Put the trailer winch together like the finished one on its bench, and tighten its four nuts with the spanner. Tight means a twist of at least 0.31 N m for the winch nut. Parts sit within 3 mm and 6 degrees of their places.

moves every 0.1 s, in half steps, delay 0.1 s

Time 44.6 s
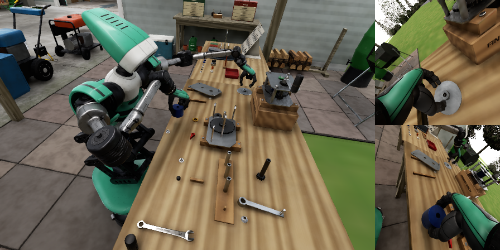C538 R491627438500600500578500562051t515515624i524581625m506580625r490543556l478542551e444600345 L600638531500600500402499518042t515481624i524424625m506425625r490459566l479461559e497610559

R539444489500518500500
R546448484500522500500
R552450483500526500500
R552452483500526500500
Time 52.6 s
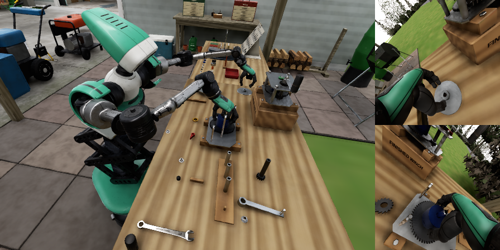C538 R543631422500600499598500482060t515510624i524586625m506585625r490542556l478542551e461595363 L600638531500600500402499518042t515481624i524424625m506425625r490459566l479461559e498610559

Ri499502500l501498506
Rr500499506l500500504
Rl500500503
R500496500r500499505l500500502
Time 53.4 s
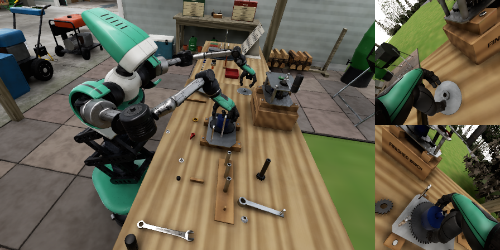C538 R543627422500600499598499482067t515506624i523588625m506588625r490540566l478540558e462593364 L600638531499600500402499518042t515481624i524424625m506425625r490459566l479461559e498610559

R500438500l500499501
R500428498l500499501
R500424500
R500432500
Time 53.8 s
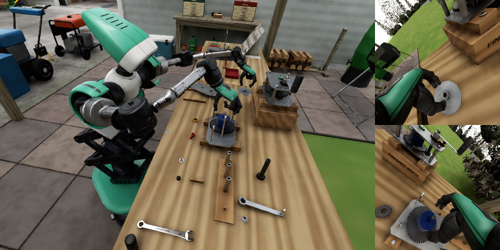C538 R543615422500600500598500482067t515506624i523588625m506588625r490540566l479539560e461589366 L600638531500600500402499518042t515481624i524424625m506425625r490459566l479461559e498610559

R500442500
R500456500500502502500
R502470498
R500484500500500500500
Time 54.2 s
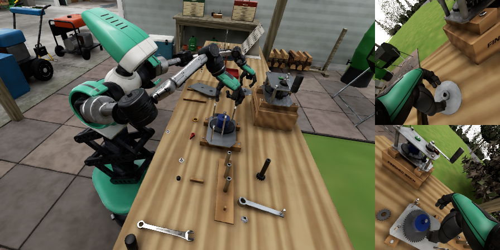C538 R543604422499600500598501481067t515506624i523588625m506588625r490540566l479539560e462584370 L600638531500600500402499518042t515481624i524424625m506425625r490459566l479461559e498610559

R500494500
hold
hold
hold
R499500494
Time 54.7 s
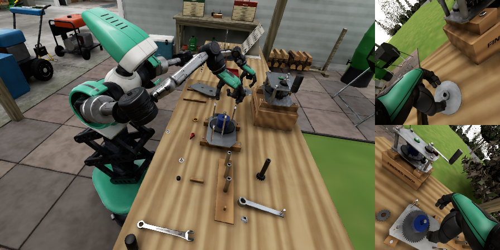C538 R543603422500600500598500481067t515506624i523588625m506588625r490540566l479539560e461583370 L600638531499600500402499518042t515481624i524424625m506425625r490459566l479461559e498610559

R499500486500502500500t500501500i500498500m500498500
R497500471500504500500t500506500m500497500l500500499 L498502500
R496500457500506500500t500502500m500498500l501500500 L498504500i500501500
R497500440500508500500t500503500i500498500m500498500 L500506500
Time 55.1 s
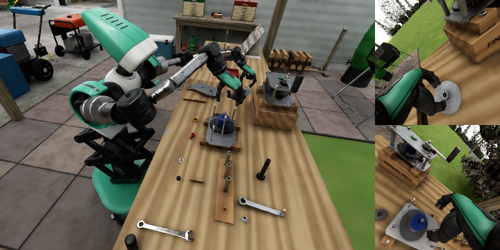C538 R543603416500600500598500479062t515509624i523586625m506586625r490540566l479539559e460584367 L600639531500600500402499518042t515481624i524425625m506425625r490459566l479461559e497610559

R497500430500508500500t500509500i500494500m500495500r500500498l500501498 L500506500i500499500
R496500422500508500500t500503500i500496500m500496500r500499500l499500500 L498508500i500501500
R495500418500510500500t500505500m500497500r500500499l499500500 L498508502t500499500i500500501
R493500417500510500500t499500500i500498500m500498500r500500501l500500501 L498510502i500501500m500501500
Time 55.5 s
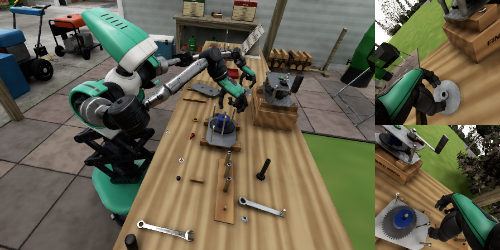C538 R543604403500600500597500474053t515514625i523582625m506582625r490540565l478539559e456585361 L600640531499600500402499518042t515481624i524425625m506425625r490459566l479461559e497610559

R494500420500510500500t500504500m500498500l501500500 L498512500
R496502422500510500500t500511499i500494500m500494499r500500498l501500498 L500514500
R496510424500508500500t500503500i500496500m500496500r500500501l500500501 L500512500
R496526432500506500500i500499500m500499500r500500501l500500501 L500512500i500501500
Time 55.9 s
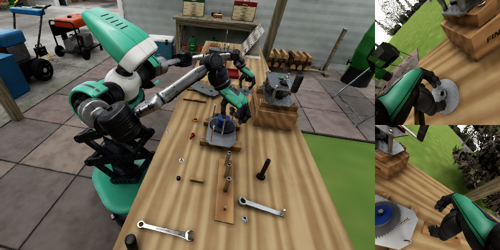C538 R542604386500600501594500467042t515521624i523578626m506577625r490540565l479539558e451587355 L600643531500600500402499518040t515481624i524426625m506426625r490459566l479461559e497611560

R496542442500504500500t500504500i500497500m500497500r500501500l500500501 L498510500
R498554455t500501500m500498500r500501500 L498510500
R497560461t500503500i500495500m500495500r500500501 L500508500
R498556469i500499500m500499500r500499501 L500506500t500499500m500501500
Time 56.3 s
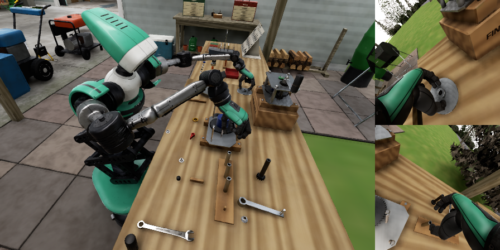C538 R541615374500600501594500465037t515522624i523574626m506574625r490541566l479539559e445594347 L600645531499600500402499518040t515481624i524427625m506426625r490459566l479461559e496612560

R498546475t500507499i500497500m500498500r500500499l500500499
R499530484t500501500m500498500r500500499l501500500 L498502502
R500518490t500504499i500497499
R499508496t500497500i500499500m500498500r500500501l500500501
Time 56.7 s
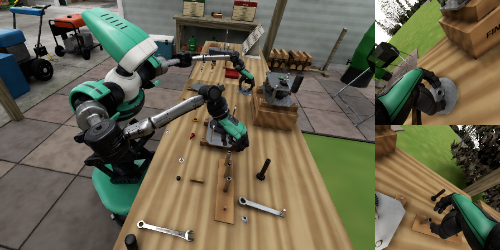C538 R541622370500600501594500465030t515526624i523570625m506571625r490540566l479539559e443597345 L600646531500600500402499518038t515480624i524427625m506427625r490459566l479461559e496612560

hold
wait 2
L500500500
hold
L500502500
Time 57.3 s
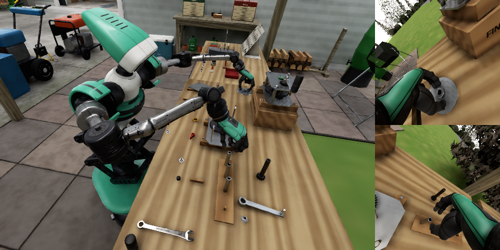C538 R541623370500600501594500465032t515523624i523570625m506570625r490540566l478539560e443598345 L600646531500600500402499518038t515480624i524427625m506427625r490459566l479461559e496612560

hold
L498502500
hold
L500502500
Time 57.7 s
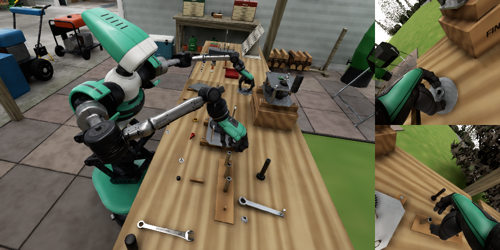C538 R541623370500600501594500465032t515523624i523570625m506570625r490540566l478539560e443598345 L600647531500600500402499518038t515480624i524427625m506427625r490459566l479461559e496612560

L500502500
L500502500
hold
L500502500
L500504500
L500500500
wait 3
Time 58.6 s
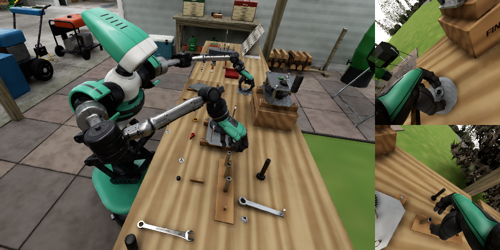C538 R541623370500600501594500465032t515523624i523570625m506570625r490540566l478539560e443598345 L600647531499600500402499518038t515480624i524427625m506427625r490459566l479461559e496612560

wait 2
Lt500498500i500502500m500502500
Lt500497500i500501500
L500498500t500491499i500504500m500504499r500500498l500500498
Lt501485497i499507499m500507498r500500497
Lr500500497l500500497
Lt501491498i500506499m500505499r500500497
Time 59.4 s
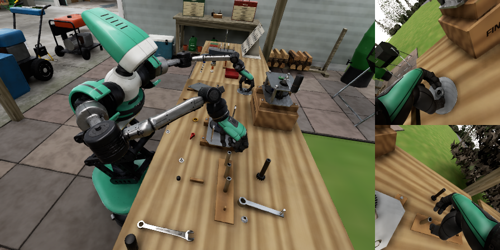C538 R541623370500600501594500465032t515523624i523570625m506570625r490540566l478539560e443598345 L600647531499600500402499518023t516470623i523432625m506432624r490459564l479461558e496612560

Lt499504501i501499500m500498501r500500503l500500502
Lt500498500i500501500m500501500r500500502l500500502
Lt501492498i499504499m500504499r500500499l500499499
Lt501489497i499506499m500506498
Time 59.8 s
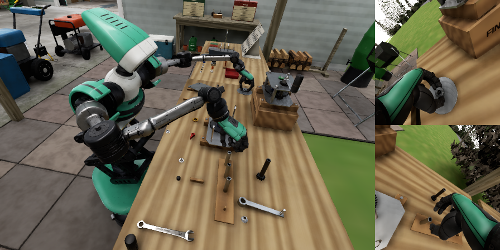C538 R541623370500600501594500465032t515523624i523570625m506570625r490540566l478539560e443598345 L600647531500600500402499518024t515471623i524432625m506432625r490459565l479461558e496612560

Lr500500497
Lr500500497l500499498
Lt500488497i499507498m500506498l500499498
Lr500499497l500499498
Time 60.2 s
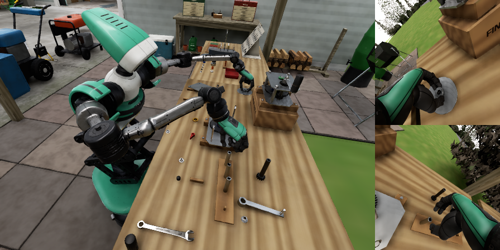C538 R541623370500600501594500465032t515523624i523570625m506570625r490540566l478539560e443598345 L600647531500600500402499518021t516469623i523433625m506433624r490459561l478459555e496612560

Lm500507498r500499497l500499498
hold
hold
Lr500499498l500500498
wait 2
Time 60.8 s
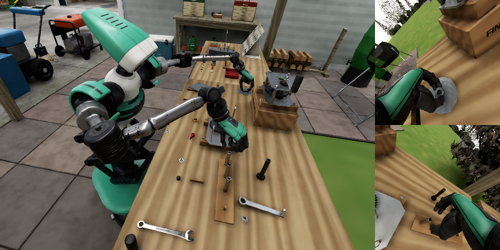C538 R541623370500600501594500465032t515523624i523570625m506570625r490540566l478539560e443598345 L600647531499600500402499518021t515469623i523434625m506433624r490458556l478458551e496612560

L498494500
L496486499500502500500
L492470497
L489456492
L482446485t501492498i500504500m500505499r500499500
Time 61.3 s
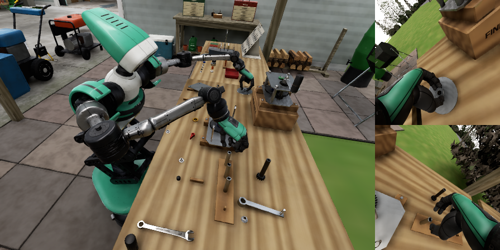C538 R541623370500600501594500465032t515523624i523570625m506570625r490540566l478539560e443598345 L599643531499600500402499519008t515461621i523439623m506438623r490458556l478458551e496611560

L476444475500504500500t501496499i500503500
L500502500500500500500t499513504i501496502m500496503r500502510l501503509
Li501495502
L510524512
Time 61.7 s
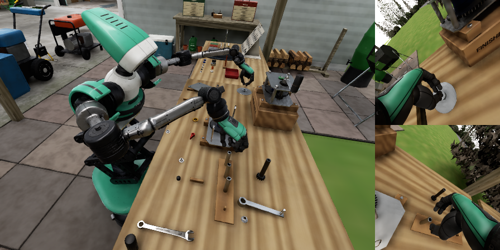C538 R541623370500600501594500465032t515523624i523570625m506570625r490540566l478539560e443598345 L597636528500600500402500520004t516459621i523441624m506440624r490458558l478459553e496610561

hold
hold
hold
Lt500502501i500496501m500501499
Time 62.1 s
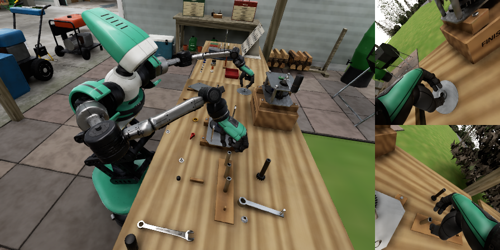C538 R541623370500600501594500465032t515523624i523570625m506570625r490540566l478539560e443598345 L598639529500600500402500519020t515471624i524436626m506436625r490460566l479461560e496611560

Lt500512502i499484503m499511490
Lt500523502i497472502m499521472
Lt501534499i493467497m500518458
Lt501527497i494476495m501507464
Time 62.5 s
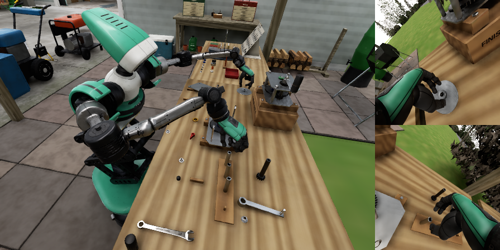C538 R541623370500600501594500465032t515523624i523570625m506570625r490540566l478539560e443598345 L598640529500600500402500519034t515483627i523419629m505449612r490460566l479461560e496611560

Lt500518496i495487496m501500482
Lm501500495
Lm500500497
hold
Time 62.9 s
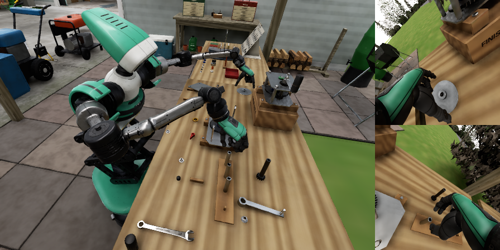C538 R541623370500600501594500465032t515523624i523570625m506570625r490540566l478539560e443598345 L598640529500600500402500519070t515511623i516395624m506457577r490460566l479461560e496611560

Lm500499498
hold
hold
hold
hold
hold
hold
hold
hold
hold
hold
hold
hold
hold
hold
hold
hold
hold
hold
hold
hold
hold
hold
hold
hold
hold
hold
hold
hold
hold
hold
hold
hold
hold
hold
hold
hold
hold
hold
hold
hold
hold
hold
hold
Lt500496501i500504501
Lt500499501i500501501
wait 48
Lt500496501i499504501
L500500502t500495501i499505501
L502502502i500505501
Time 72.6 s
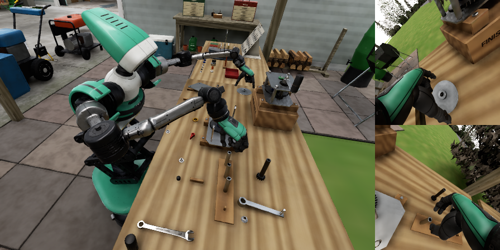C538 R541623370500600501594500465032t515523624i523570625m506570625r490540566l478539560e443598345 L598640529500600500402500519067t515509624i515398625m506456575r490460566l479461560e496611560

L503504505t500494500i500507500
L503506505t500493500i500507500
L503508505t500491499i500510495
L501510504t500490494i500513487
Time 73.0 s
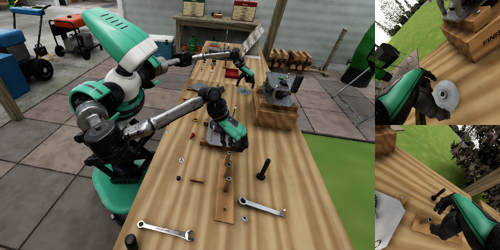C538 R541623370500600501594500465032t515523624i523570625m506570625r490540566l478539560e443598345 L599641530500600500402500519054t515501624i515407625m506456575r490460566l479461560e496611560

L501510504t500488487i501513483
L503510505t501489484i502510488
L504510503t501491488i501503495
L502512500i500503499
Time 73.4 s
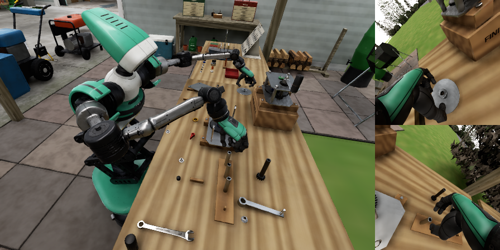C538 R541623370500600501594500465032t515523624i523570625m506570625r490540566l478539560e443598345 L599643531500600500402499519032t516487612i516423608m506456575r490460566l479461560e496612560

L500510500t500497498i500502500
L500508502i500501500
Lt500496499i500503499m500500498r500500499l500500499
Lt500498500i500501500m500500499r500500501l501500500
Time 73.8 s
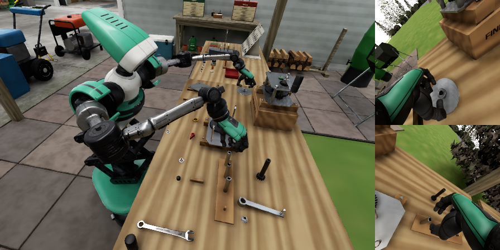C538 R541623370500600501594500465032t515523624i523570625m506570625r490540566l478539560e443598345 L600645531500600500402500519025t516481606i516426608m506456575r490460566l479461560e496612560

Lt500498500i500503499r500501500l500500499
Lt501501500i500499500m500500501r500500501l500500501
L498500500
Lt500501500
hold
L500502500
L500506500
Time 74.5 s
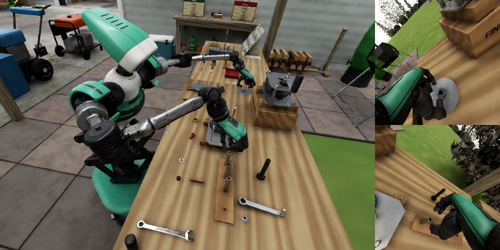C538 R541623370500600501594500465032t515523624i523570625m506570625r490540566l478539560e443598345 L599645531500600500402500519024t517480606i517427607m506456574r490460566l479461560e496612560

L500510500
L500510500
L500512500
L498512500
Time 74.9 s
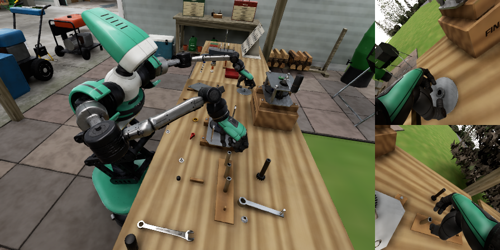C538 R541623370500600501594500465032t515523624i523570625m506570625r490540566l478539560e443598345 L600647531500600500402500519024t516480606i517426607m506456574r490460566l479461560e496613560

L498512500
L500510502
L500510502
L500508500
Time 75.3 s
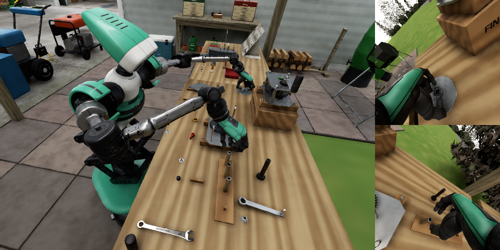C538 R541623370500600501594500465032t515523624i523570625m506570625r490540566l478539560e443598345 L599650531500600500402500519024t516480606i517426607m506456574r490460566l479461560e496613561

L498506500
L500504500
L500504500
L500504500
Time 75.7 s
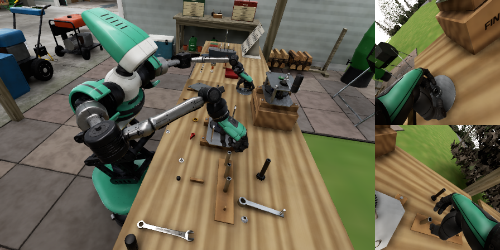C538 R541623370500600501594500465032t515523624i523570625m506570625r490540566l478539560e443598345 L599651531500600500402500519024t516480606i517426607m506456574r490460566l479461560e495614561

L498504500
L498504500
L498504500
L500506500i500500501
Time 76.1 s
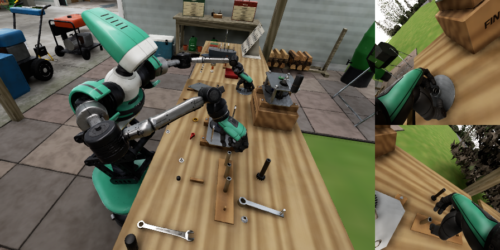C538 R541623370500600501594500465032t515523624i523570625m506570625r490540566l478539560e443598345 L599652531500600500402500519024t516480606i517426607m506456574r490460566l479461560e495614561

L500500500t500498500i500503500m500500499r500500499l500500499
Lt501494499i501506499m500500497r500500497l500500497
Lt501491498i501509498l501500497
Li501506498m500500497r500500497
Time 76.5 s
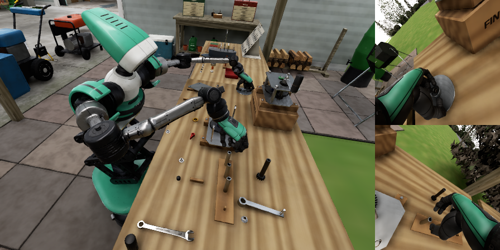C538 R541623370500600501594500465032t515523624i523570625m506570625r490540566l478539560e443598345 L599652531500600500402500519016t517475605i517432606m506456572r490460564l479461558e495614561

Lt501494499i501506499m500500497r500500497l501499497
Lt500495499m500500497r500500497
Li501505499m500500497r500500497l500500498
Lm500500497r500500497l500500498
